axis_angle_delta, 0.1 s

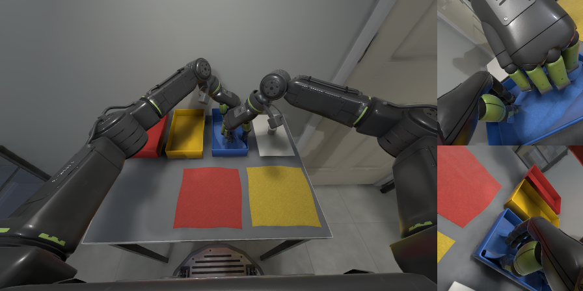R 488 -78 54, 10 -12 -99, 0 99 -12, 24, tips 15 27 124, 21 67 126, 4 66 125, -13 67 122, -28 69 109. L 592 -57 45, 4 0 -100, 0 100 0, 0, tips 16 -39 126, 22 -52 126, 4 -48 126, -12 -47 122, -28 -49 109. Base. Camera 100 -3 488, 63 -2 -77, -3 -100 0

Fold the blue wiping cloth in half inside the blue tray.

right position: 0.0 -0.1 -0.6; rotation: -1.00 0.03 0.00 0.7; thumb: 0.0 0.0 0.0; index: 0.0 0.1 0.0; middle: 0.0 0.0 0.0; ring: 0.0 0.0 0.0; little: 0.0 0.0 0.0
left position: 0.0 0.0 0.0; thumb: 0.1 -2.3 -0.9; index: -0.2 1.2 -0.4; middle: 0.0 0.6 -0.3; ring: 0.0 0.0 0.0; little: 0.1 0.0 0.0
base: 0.0 0.0 0.0
